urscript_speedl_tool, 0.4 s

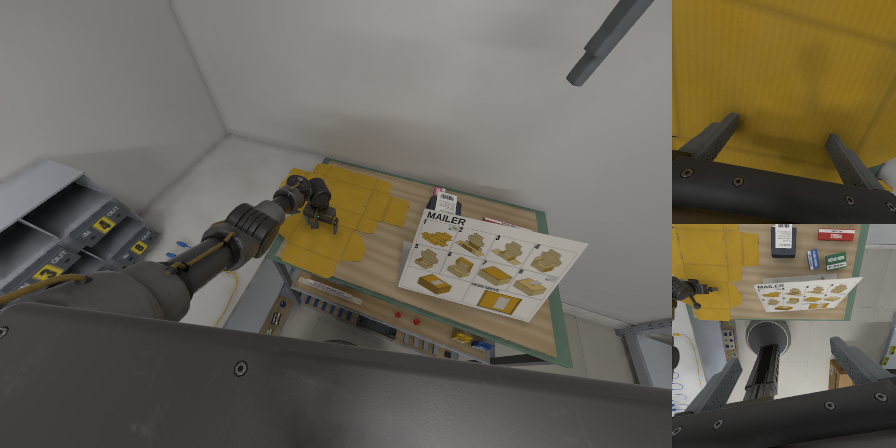R 340 114 280, 0 100 0, 99 0 -12, 110. L -59 766 505, 0 100 0, -93 0 38, 109. Base. Head 7 56. Camera 790, 0 83 56, 100 0 0

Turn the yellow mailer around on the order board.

speedl(in_tool([0.000, 0.000, 0.000, 0.00, 0.00, 0.00]), a=5) # right
rq_move(0) # right
speedl(in_tool([0.015, 0.068, -0.001, 0.01, 0.01, 0.19]), a=5) # left
rq_move(0) # left
set_base([0.000, 0.000, 0.000])
set_head([0.00, 0.00])
